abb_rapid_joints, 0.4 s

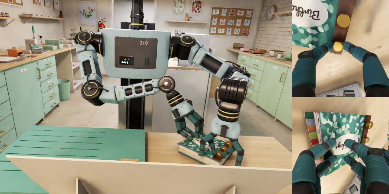R joints 44 -10 -75 88 20 -72 33, 390 248 59, 39 51 -77, 47 61 64, 14, tips 19 -15 131, 19 15 131, -19 15 131, -19 -15 131. L joints 55 49 -54 88 -113 96 91, 516 299 57, 0 0 -100, 49 87 0, 13, tips 19 10 132, 19 -19 134, -19 -56 131, -19 56 131. Torso joints 684. Base. Camera 1062 40 441, -94 2 -33, 0 100 4
T_ROB_R: MoveAbsJ [43.6,-10.2,-75.5,88.1,20.0,-71.7,32.8], vmax, fine, tool0;
T_ROB_R: g_MoveTo 14.0;
T_ROB_R: Set_thumb [18.6,-15.0,131.1];
T_ROB_R: Set_index [18.6,15.2,130.6];
T_ROB_R: Set_middle [-18.6,15.3,130.9];
T_ROB_R: Set_ring [-18.6,-15.1,131.1];
T_ROB_L: MoveAbsJ [54.6,49.4,-53.7,88.2,-112.6,96.4,90.9], vmax, fine, tool0;
T_ROB_L: g_MoveTo 13.2;
T_ROB_L: Set_thumb [19.3,10.0,131.6];
T_ROB_L: Set_index [18.6,-19.4,133.9];
T_ROB_L: Set_middle [-18.6,-56.0,130.7];
T_ROB_L: Set_ring [-18.6,56.1,131.0];
Set_torso [684.2];
Set_base [0.0,0.0,0.0];

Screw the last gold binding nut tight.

T_ROB_R: MoveAbsJ [43.1,-10.1,-76.0,86.7,19.7,-70.4,32.8], vmax, fine, tool0;
T_ROB_R: g_MoveTo 27.9;
T_ROB_R: Set_thumb [18.6,-29.0,134.1];
T_ROB_R: Set_index [18.6,14.7,130.6];
T_ROB_R: Set_middle [-18.6,14.4,130.8];
T_ROB_R: Set_ring [-18.6,-36.3,135.0];
T_ROB_L: MoveAbsJ [54.7,49.2,-54.0,88.3,-112.6,96.3,89.3], vmax, fine, tool0;
T_ROB_L: g_MoveTo 0.0;
T_ROB_L: Set_thumb [19.1,-4.0,124.8];
T_ROB_L: Set_index [18.6,-8.8,131.3];
T_ROB_L: Set_middle [-18.6,-56.5,130.6];
T_ROB_L: Set_ring [-18.6,56.3,130.9];
Set_torso [683.3];
Set_base [0.0,0.1,0.0];
